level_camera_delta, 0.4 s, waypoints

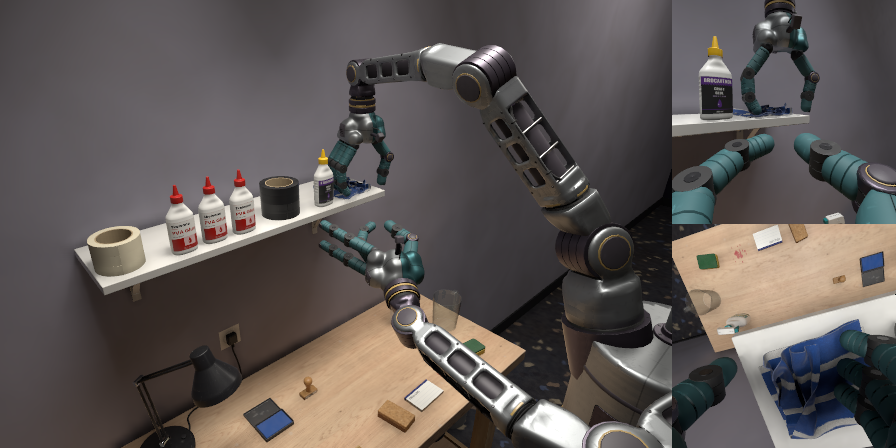R 86 501 1421, 2 100 1, -90 2 -44, 123, tips 0 -73 232, 37 78 234, 0 78 234, -37 78 234. L 125 550 1158, -13 -26 96, 99 0 13, 23, tips 0 27 232, 37 -164 207, 0 -24 234, -37 -164 207. Camera 2103, 0 42 91, 100 1 0

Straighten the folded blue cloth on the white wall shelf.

R506502503501500500501t500499500i500501501m500498500r500501501 L500500500500500500501t500500500i500500501m500500500r500500500
